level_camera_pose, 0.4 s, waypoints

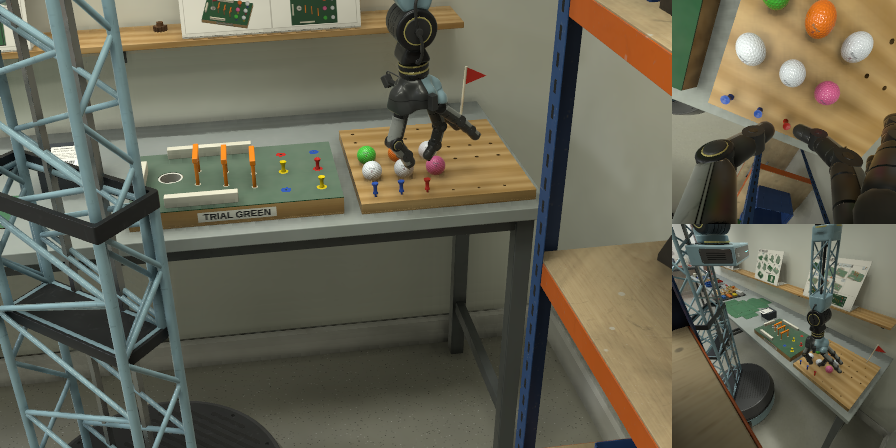R 146 748 1588, 7 100 5, 85 -9 53, 24, tips 0 -25 176, 30 125 157, 0 22 178, -30 124 157. Base. Camera 832, -2 50 87, 100 3 0
R537687647507600505585491553024t500500500i500500500m500500500r500500500 B500500500

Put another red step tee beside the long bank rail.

R541694645507600505585491553024t500500499
